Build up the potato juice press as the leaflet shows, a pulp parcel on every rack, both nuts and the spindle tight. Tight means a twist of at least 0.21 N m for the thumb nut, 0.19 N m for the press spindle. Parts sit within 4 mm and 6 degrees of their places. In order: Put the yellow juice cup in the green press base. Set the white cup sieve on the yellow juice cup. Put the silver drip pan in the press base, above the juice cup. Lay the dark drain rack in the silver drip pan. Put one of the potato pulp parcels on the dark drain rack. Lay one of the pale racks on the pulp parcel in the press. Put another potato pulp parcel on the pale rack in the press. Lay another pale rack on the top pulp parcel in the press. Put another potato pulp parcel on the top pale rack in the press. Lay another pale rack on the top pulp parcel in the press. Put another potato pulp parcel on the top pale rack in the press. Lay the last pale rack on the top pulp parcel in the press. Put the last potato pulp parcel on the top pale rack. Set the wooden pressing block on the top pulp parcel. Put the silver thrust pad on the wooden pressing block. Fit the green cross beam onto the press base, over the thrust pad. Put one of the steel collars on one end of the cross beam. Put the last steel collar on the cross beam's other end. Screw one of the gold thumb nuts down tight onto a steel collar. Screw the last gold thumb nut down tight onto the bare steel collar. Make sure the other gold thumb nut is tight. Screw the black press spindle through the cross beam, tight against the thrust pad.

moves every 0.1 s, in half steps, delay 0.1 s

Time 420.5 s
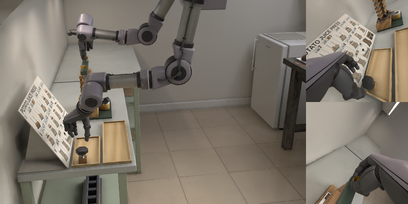C522 R407617709498600499476500597015t519534623i522560624m505567625r488543556l472540551e494581672 L427657557500600500580500440054t515488624i524419625m505419625r489460566l473462559e522591554

R503500500500500500500t499518494i500494498m500486494
hold
R503502500
Rm500485494
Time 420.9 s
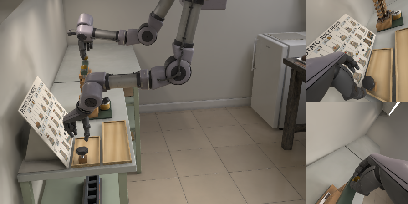C522 R406617709497600499475500597015t518533624i522559624m505567625r488543556l472540551e494581672 L427657557500600500580500440054t515488624i524419625m505419625r489460566l473462559e522591554

R500500500500500500500
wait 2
Rt499518493i500495498
hold
R503500500500498497500t499510497i500497499m500492497
R506502501502492493500t500501500i500500501m500499500
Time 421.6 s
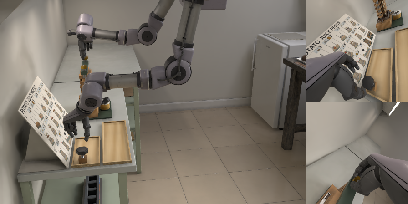C522 R406617709497600499475500597015t517534624i522559624m505567625r488543556l472540551e494581672 L427657557500600500580500440054t515488624i524419625m505419625r489460566l473462559e522591553

R506502501502490493500t500499500i500501500m500501500
hold
Rt499499500i500501500
Rt499499500i500501500m500501500
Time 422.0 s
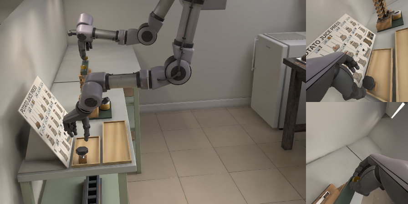C522 R407617709501600500470500595018t519532624i522561624m505569625r488543556l472540551e494581672 L427657556500600500580500440054t515488624i524419625m505419625r489460566l473462559e522591553

Rt499496500i500504500m500504500
Rt498491500i501509500m500506499r500498504l500499504
Rt497490500i501510501m500504500r500499505
Rt497495500m500501500r500499505l500499504
Ri500502500m500498500r500499505l500499504
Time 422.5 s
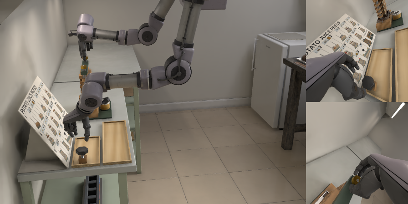C522 R407617709501600500470500595034t517523624i523569625m505574625r488541559l473539554e494581672 L427657557500600500580500440054t515488624i524419625m505419625r489460566l473462559e522591554

R503500500501496502500t499501500i500499500m500497500r500499505l500499504
R508500504500488503500m500497500l500499504
R509500506500484503500t500502500
R506500505t500504500i500496500m500496500
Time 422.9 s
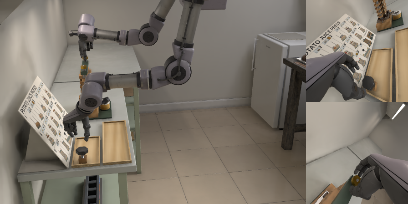C522 R408617710500600500467500594034t515522624i523571625m505572625r489540565l473538559e496582673 L427657556500600500580500440054t515488624i524419625m505419625r489460566l473462559e522591553

Rm500495500
Rt500503500i500496500m500495500
Rt500503500i500496500m500495500
Rt500498500i500496500
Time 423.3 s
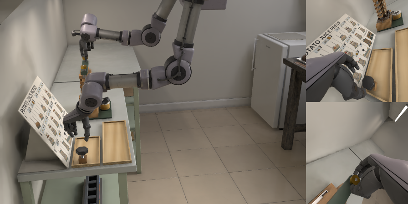C522 R408617710499600500463500593026t515526624i522567625m505566625r489540566l473538560e498583674 L427657557500600500580500440054t515488624i524419625m505419625r489460566l473462559e522591553

Rt500503500i500499500
Rt502516496i500494498m500494497r500500498l500500498
Rt503527491i499488496m500489495r500500497
Rt503529489i499486495m500487494r500500497l500500497
Ri499484495m500486494r500500497
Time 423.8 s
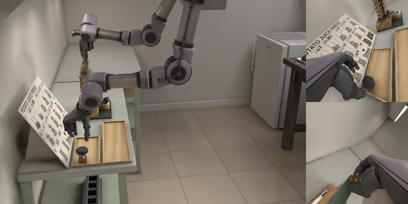C522 R409618710499600500463500593021t515528624i522565625m505563625r489541564l473538558e498583674 L427657556500600500580500440054t515488624i524419625m505419625r489460566l473462559e522591553

Rt503527490r500500497l500500498
Rt503526491i499485496m500488495l500500498
Rt503524492i499487496m500489496r500501497l500500498
R500500500t502522493i499488496m500491496l500500498
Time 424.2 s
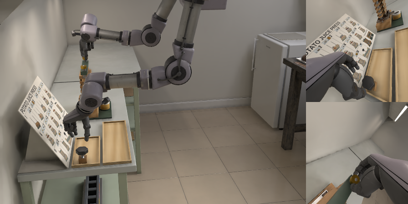C522 R409617710499600500463500593020t515528624i522565625m505562624r489541560l473538555e498583673 L427657557500600500580500440054t515488624i524419625m505419625r489460566l473462559e522591553

Rt502519494i499490497m500492497r500501497l500501498
Rt502517495m500493497r500501498l500501498
R500500500500504500500t502516496i499491498l500501498
R500500500500514500500t502515496i499492498m500494498r500501499
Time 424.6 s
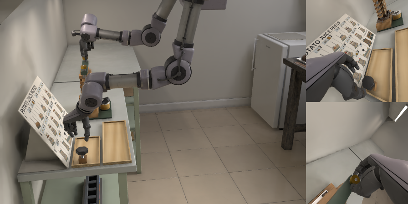C522 R409617710499600500463500593021t515528624i522565625m505562625r488542557l473538553e498583673 L427657557500600500580500440054t515488624i524419625m505419625r489460566l473462559e522591553

R500500500500520500500l500501499
R500500500499524498500
R500500500499520498500t503515496l500501499
Rt504514496
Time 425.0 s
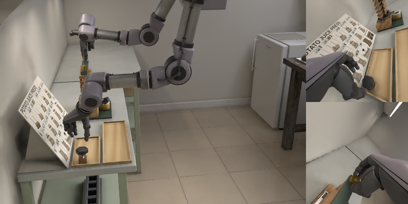C522 R408617710499600500475500597021t513528624i522565625m505563625r488543556l472539551e495581672 L427657556500600500580500440054t515488624i524419625m505419625r489460566l473462559e522591553

hold
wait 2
Rt506523492i499489496m500490495r500500501l500500501
Rt507534486i499483493m500484492
R500500500500508500500
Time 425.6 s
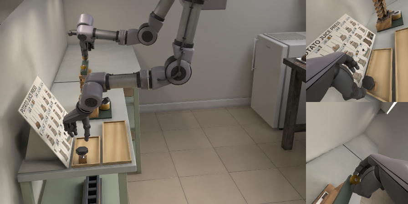C522 R409617710500600500479500598020t513528624i522564625m505562625r488543556l472540551e494581672 L427657557500600500580500440054t515488624i524419625m505419625r489460566l473462559e522591554

R500500500500520500500t508535485i498481493m500484492r500500499
R500500500500530500500m500484493l500500499
R500500500500534500500
R503500500502530499500
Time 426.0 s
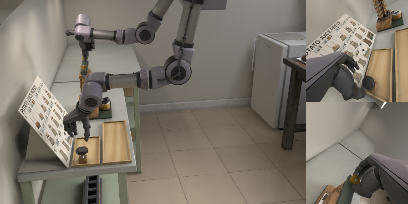C522 R408618710499600500493500600019t510529624i522563625m505562625r488543556l472540551e491579671 L427657557500600500580500440054t515488624i524419625m505419625r489460566l473462559e522591553

R503500500t512534486i499484495
R503500500500506500500t514533487i499485495m500484493
Rt514531488
R503500500t514530488i499486495m500485493
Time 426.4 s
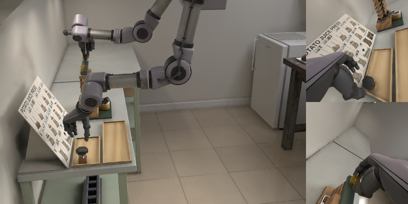C522 R408617710499600500503500600019t509529624i522563625m505563625r488543556l472540551e488577671 L427657557500600500580500440054t515488624i524419625m505419625r489460566l473462559e522591554

Rt514529489i499487495m500486494
hold
Rt508516496i499493498m500492497
Rt500502500i500499500m500499500
Rt499500500i500501500m500501500
Rt500500499
Rt501500500m500501500
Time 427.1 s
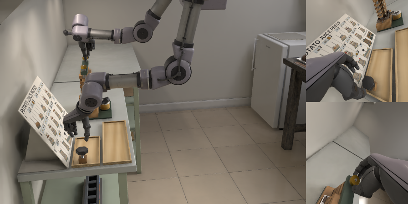C522 R409617710499600500503500600023t509527624i522565625m505563626r488543556l472540551e488578671 L427657557500600500580500440054t515488624i524419625m505419625r489460566l473462559e522591553

Rt501499500i500501500m500501500
Rt501496500i500504500m500505500
Rt504495500i501506500m500505500r500498504l500499504
Rt504498500r500499505l501498505
Rt504500500i500501500r500499505l501498506
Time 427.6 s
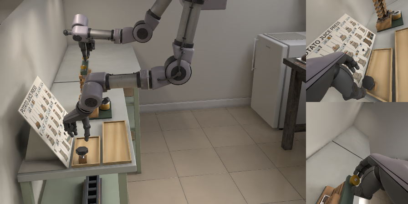C522 R409618710499600500504500600031t511523624i522569625m505568625r488542557l472540552e488577671 L427657557500600500580500440054t515488624i524419625m505419625r489460566l473462559e522591553

Rr500499506l500499505
Rt501501500
Rr500499504l500500502
hold
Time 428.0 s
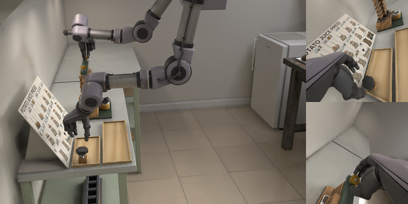C522 R409617710499600500504500600032t514523624i523570625m505569625r489540564l473538558e488577671 L427657557500600500580500440054t515488624i524419625m505419625r489460566l473462559e522591553

hold
hold
R500492500t501498501i500502501m500503500
R500474500
R500462500i500502500
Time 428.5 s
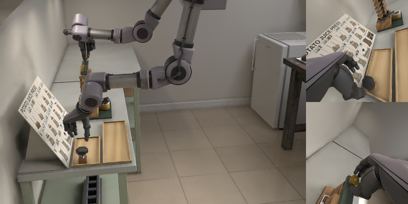C522 R409616710500600500504500600034t515522624i523571626m505571626r489540566l473538559e488577671 L427657557500600500580500440054t515488624i524419625m505419625r489460566l473462559e522591553

R500464500
R500476500
R500488500
hold
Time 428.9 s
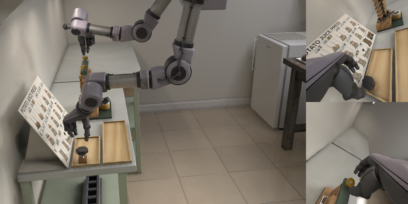C522 R409610710499600500504500600036t515521625i523573625m505572626r489540566l473538559e487577671 L427657557500600500580500440054t515488624i524419625m505419625r489460566l473462559e522591553

hold
hold
B500503500
B498513500
B496528500
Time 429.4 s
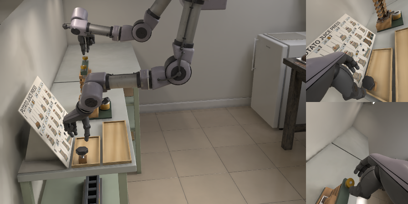C522 R409609710499600500504500600037t515521625i523573625m505572626r489540566l473538559e487577671 L427657556500600500580500440054t515488624i524419625m505419625r489460566l473462559e522591553

B494542501
B493553501
B493558501
B493560500
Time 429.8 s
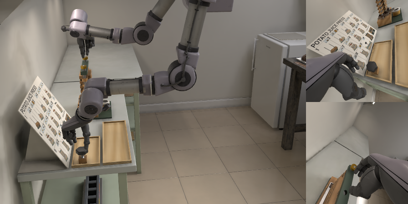C522 R411610691499600500504500600037t515521625i523573625m505572626r489540566l473538559e489577655 L430657538500600500580500440054t515488624i524419625m505419625r489460566l473462559e525591538

B493555501
B494547501
B496534500
B498519500
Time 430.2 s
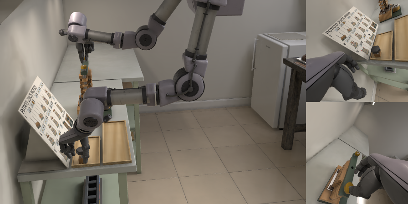C522 R414610668499600500503500600037t515521625i523573625m505572626r489540566l473538559e493577632 L434657515500600500580500441054t515488624i524419625m505419625r489460566l473462559e528591514

hold
hold
hold
hold
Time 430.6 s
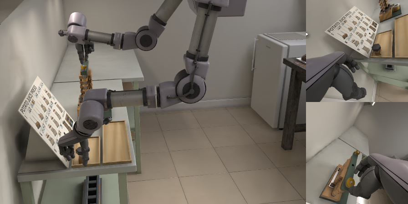C522 R414610666499600500503500600037t515521625i523573625m505572626r489540566l473538559e493577627 L434657513500600500580500440054t515488624i524419625m505419625r489460566l473462559e528591510

hold
hold
R500510500500490500500
R498520501500482500500
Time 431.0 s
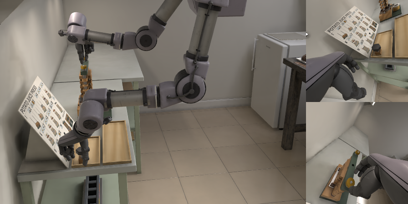C522 R414610666499600500503500600037t515521625i523573625m505572626r489540566l473538559e493577627 L434657513500600500580500441054t515488624i524419625m505419625r489460566l473462559e528591510

R501526502500482497500
R501524502500486500500
R500524500500492500500
R500524500500496500500
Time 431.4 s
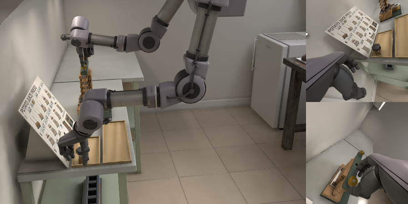C522 R414615666500600500491500600037t515521625i523573625m505572626r489540566l473538559e496579627 L434657512500600500580500441054t515488624i524419625m505419625r489460566l473462559e529591510

R500516500
hold
R500500500
Rt500504500i500498500m500498500
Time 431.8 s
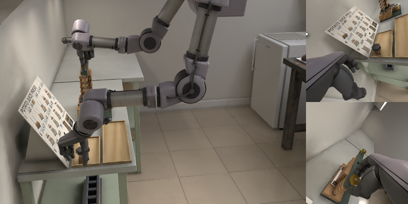C522 R415618666500600500490500600037t515521625i523573625m505572626r489540566l473538559e497579628 L434657512500600500580500441054t515488624i524419625m505419625r489460566l473462559e528591510

Rt500507500i499494500m500494500
Ri499491500m500491500
Rt500506500m500494500
Rt500501500i500499500m500494500
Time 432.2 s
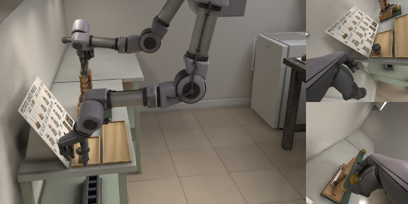C522 R414617666500600500490500600025t515527625i522567626m505566626r489540566l473538559e497579627 L434657512500600500580500441054t515488624i524419625m505419625r489460566l473462559e529591510

Rt501513496i500494498m500494497r500500499l500500499
Rt502526491i499487496m500489495r500500497l500500498
Rt502527490i499487496m500489494l500500497
Rt502523492r500500497
Rr500500497l500500498
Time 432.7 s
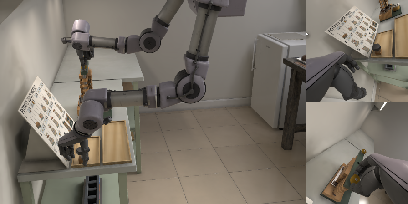C522 R414618666500600500490500600021t515529624i522566625m505565625r489540563l473538557e497579627 L434657512500600500580500441054t515488624i524419625m505419625r489460566l473462559e529591510

Rr500500497l500500498
Rr500500497l500500498
hold
Rr500501497l500501498
hold
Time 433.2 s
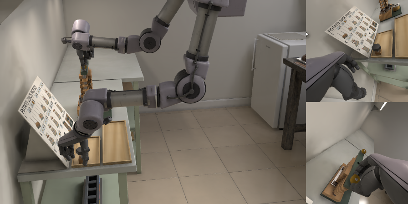C522 R414618666500600500490500600021t515529624i522566625m505565625r489540559l473538554e497579627 L434657512500600500580500441054t515488624i524419625m505419625r489460566l473462559e529591510

R501498502
Rr500501499l500501498
hold
Rt502526490i499486495m500487494r500501499l500501499
Rt503529488i499484495m500486494r500501499l500501499
Rt503532486i499483494m500484493
R500498503500508500500
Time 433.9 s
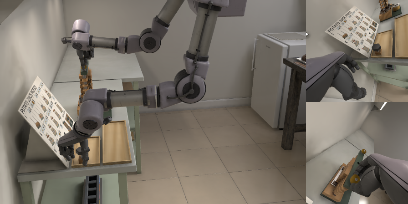C522 R414618666500600500490500600021t515529624i522565625m505565625r488542556l472540551e497579628 L434657512500600500580500441054t515488624i524419625m505419625r489460566l473462559e529591510

R500498503500520500500
R501496502500530500500
R502496503500534500500
R502498503500532500500
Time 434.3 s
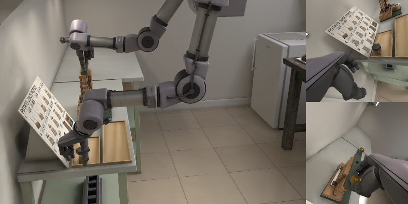C522 R414618666500600500502500600021t513529624i522565625m505565625r488543556l472540550e494577627 L434657512500600500580500441054t515488624i524419625m505419625r489460566l473462559e529591510

R504498502502528499500t507532487
R504498502500522497500
Rt510532486m500485493
R501498502500504500500
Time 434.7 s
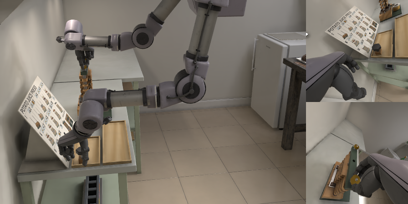C522 R414618666500600500521500598020t511529624i522565625m505564625r488543556l472540550e489574627 L434657512500600500580500441054t515488624i524419625m505419625r489460566l473462559e529591510

R501498502t510532487m500487494
hold
hold
R501498502500516500500
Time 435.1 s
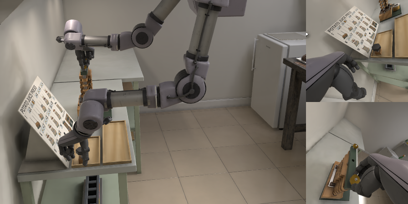C522 R414618666500600500522500597020t512529624i522565625m505563624r488543556l472540550e489574627 L434657512500600500580500440054t515488624i524419625m505419625r489460566l473462559e529591510

R501498502500528500500t509531487m500488495
R500496503500532500500
R500496503500528500500
R500496503500520500500t511531488m500489496
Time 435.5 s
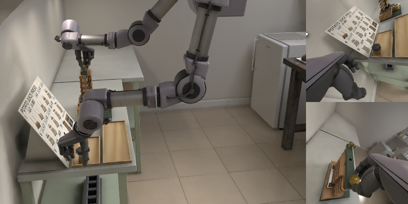C522 R415618666500600500539500592019t511529624i522565625m505562624r488543556l472540550e486571627 L434657512500600500580500441054t515488624i524419625m505419625r489460566l473462559e529591510

hold
hold
R500498503500512500500t513530488i499485495m500490495
R500498503500522500500
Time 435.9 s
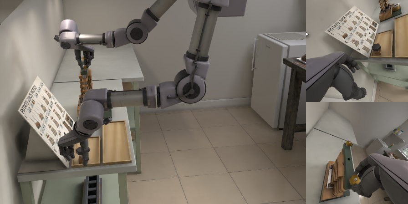C522 R415618666500600500544500590019t511529624i522564625m505562625r488543556l472540550e484569627 L434657512500600500580500441054t515488624i524419625m505419625r489460566l473462559e529591510

R498498501500524500500t513529489m500491496
R498496501500524500500i499486495
R500496503500516500500t513529488
hold
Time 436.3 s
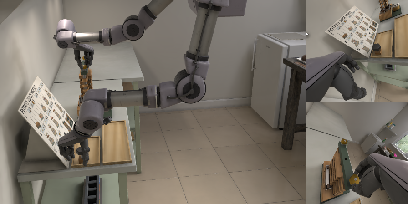C522 R415618666500600500558500582019t512529624i522564625m505562624r488543556l472540550e480565627 L434657512500600500580500441054t515488624i524419625m505419625r489460566l473462559e529591510

hold
R498500501500500500500t513530488i499485495
hold
hold
Rt514530488
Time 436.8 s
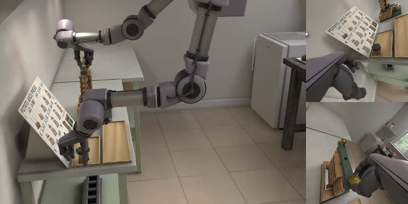C522 R415618666500600500558500582019t513529624i522565625m505562624r488543556l472540550e479565627 L434657512500600500580500441054t515488624i524419625m505419625r489460566l473462559e529591510

Rt512526491i499487496m500492497 L500500500
Rt505511498i499494499m500497499 L507500482500494500500
Rt499500500i500501500m500501500 L515500456500486500500
Rt500500499 L522500433500480500500
R500500500t501500500i500501500m500501500 L527500420500476500500
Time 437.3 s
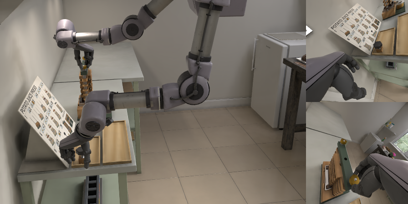C522 R415618666500600500558500582022t511527624i522566625m505563625r488543556l472540550e479565627 L436657506500600500584500446054t515488624i524419625m505419625r489460566l473462559e531591507

Rt502500500i500501500m500501500 L531500414500474500500
R500500500t502499500i500502500m500502500 L531500412500474500500
Rt502494500i501506500m500506500r500499502l500499502 L531500412500474500500
R500498500t503498500i500502500m500502500r500498505l500499504 L529500418500474500500
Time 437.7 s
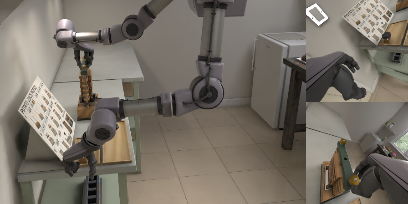C522 R415618666500600500558500581026t512525624i522568625m505565625r488543556l472540550e479565627 L442657488500600500593500462054t515488624i524419625m505419625r489460566l473462559e539590495

R498478501500502500500t502497500i500503500m500504500r500499505l500499504 L524500432500478500500
R499456506t501497500i500505500m500506501r500499506l500499505 L517500450498486501500
R498450531i500505500r500499505l500499504 L508500474498492501500
R504464562i500502500r500499504l500499504
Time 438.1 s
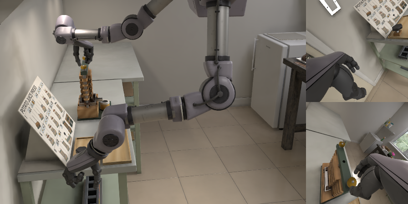C522 R415612667500600500559500581037t515521624i523573625m505571625r489541563l473538556e479564628 L447657475500600500597500475054t515488624i524419625m505419625r489460566l473462559e545588485

R507476582
R507482582r500500501
R505490566r500500501
R503492548
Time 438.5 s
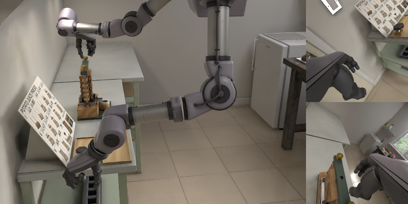C522 R416607683500600500559500581039t514520624i523574625m505573625r489540565l473538559e479563637 L447657475500600500597500476054t515488624i524419625m505419625r489460566l473462559e546588485

R502496526
hold
hold
R500500500
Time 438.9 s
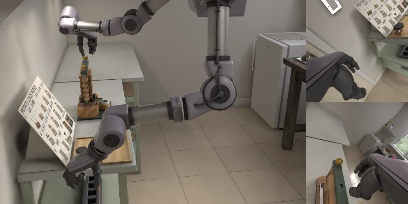C522 R416606688500600500559500581039t514520624i523574625m505573625r489540566l473538559e478561641 L447657475500600500597500476054t515488624i524419625m505419625r489460566l473462559e546588485

hold
B500496493
B499489480
B498479463
B496470448
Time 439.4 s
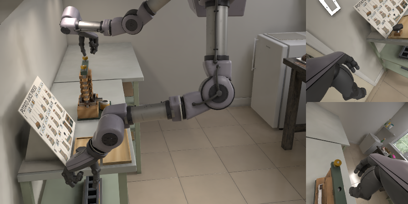C522 R419606692500600500561500579039t514520624i523574625m505573625r489540566l473538559e480561644 L445657479500600499596500474054t515488624i524419625m505419625r489460566l473462559e544588487

B496464437
L501500502 B495460429
B495460428
B495462432
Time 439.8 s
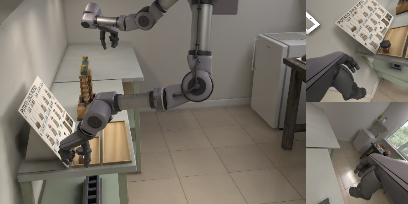C522 R445606728500600500574500568039t514520624i523574625m505573625r489540566l473538559e496561670 L433657514500600500590500457054t515488624i524419625m505419625r489460566l473462559e532588504

B495465437
B496472449
B498481465
B499490482
